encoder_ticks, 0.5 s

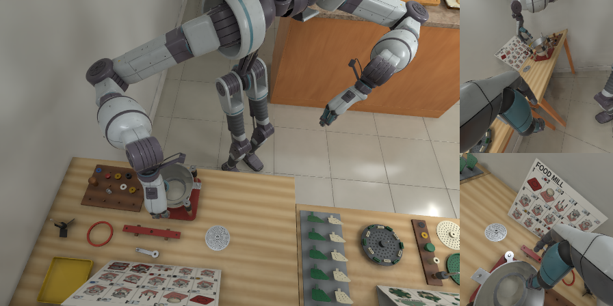R joints -40 51 64 121 61 -89 35, 286 -686 211, -24 19 -95, 72 -62 -31, 49, tips 21 15 156, 31 104 158, 7 65 137. L joints 77 52 -75 133 85 -60 -15, 414 23 225, -2 -2 -100, 2 100 -2, 23, tips 21 -28 153, 22 -88 154, 9 -54 93. Torso joints 543. Base. Camera 663 -740 1113, -37 34 -87, 63 78 3
1587,2630,2772,3428,2743,1035,2442,49,21,15,156,31,104,158,7,65,137,2922,2637,1198,3563,3015,1367,1882,23,21,-28,153,22,-88,154,9,-54,93,543,0,0,2048

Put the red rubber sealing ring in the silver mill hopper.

1587,2630,2772,3428,2743,1035,2442,83,22,-14,152,22,129,153,8,54,93,2922,2638,1198,3563,3016,1367,1882,23,21,-28,153,22,-89,154,9,-54,93,543,0,0,2048
